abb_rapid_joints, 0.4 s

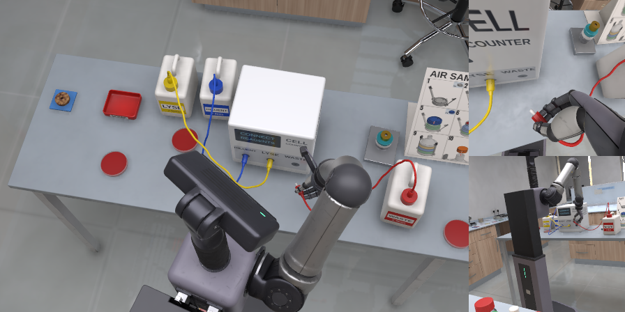R joints 143 11 7 124 -6 -17 50, 387 -82 972, -38 59 -72, 60 -44 -67, 10, tips 14 28 105, 17 51 106, 4 50 105, -11 45 102. Torso joints 846. Base. Camera -214 -244 2538, 36 22 -91, 41 -91 -6
MoveAbsJ [142.7,11.2,7.4,123.6,-5.9,-16.6,50.1], vmax, fine, tool0;
g_MoveTo 10.0;
Set_thumb [13.7,28.1,104.6];
Set_index [17.3,51.1,105.6];
Set_middle [3.7,50.4,105.3];
Set_ring [-10.7,45.3,102.1];
Set_torso [845.8];
Set_base [0.0,0.0,0.0];

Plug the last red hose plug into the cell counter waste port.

MoveAbsJ [137.4,19.2,8.2,122.7,1.0,-16.5,54.6], vmax, fine, tool0;
g_MoveTo 0.0;
Set_thumb [14.2,44.1,98.9];
Set_index [16.9,40.3,101.8];
Set_middle [3.9,45.4,103.4];
Set_ring [-10.2,43.5,101.3];
Set_base [0.2,0.1,0.0];
